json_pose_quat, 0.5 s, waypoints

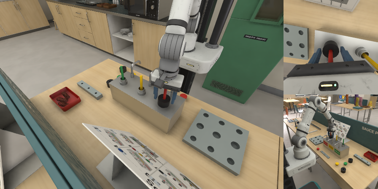R 554 155 164, 0 0 -100, 27 -96 0, 64. Base. Camera 903 322 556, -55 -46 -70, -63 78 -2
{"arm": {"position": [0.554, 0.155, 0.164], "rotation": [0.000, 0.991, 0.137, -0.002], "gripper": 0.064}, "base": [0.000, 0.000, 0.000]}

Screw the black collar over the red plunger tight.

{"arm": {"position": [0.553, 0.156, 0.164], "rotation": [-0.003, 0.785, 0.620, -0.001]}}
